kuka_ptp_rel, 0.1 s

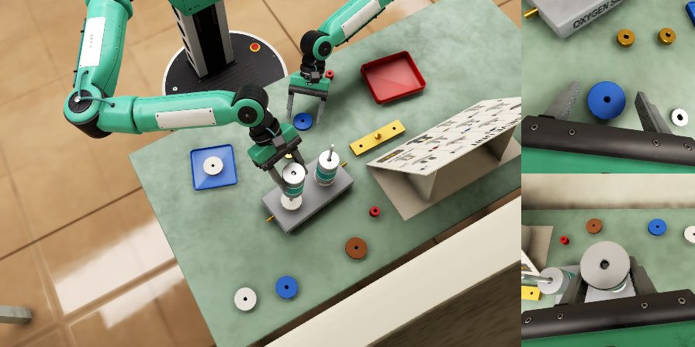R joints 88 35 -79 93 -123 72 -130, 761 -137 224, 66 12 -75, 18 -98 0, 53. L joints 76 40 -96 120 -139 51 -129, 558 34 36, 48 -47 -74, -70 -72 -1, 78. Torso joints 508. Base. Camera 1042 -342 1155, -33 15 -93, 51 86 -5

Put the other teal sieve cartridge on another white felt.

R: PTP_REL {A1 -0.24, A2 0.09, A3 -0.10, A4 0.10, A5 -0.22, A6 -0.21, A7 0.11}
R: GRIP(42.5)
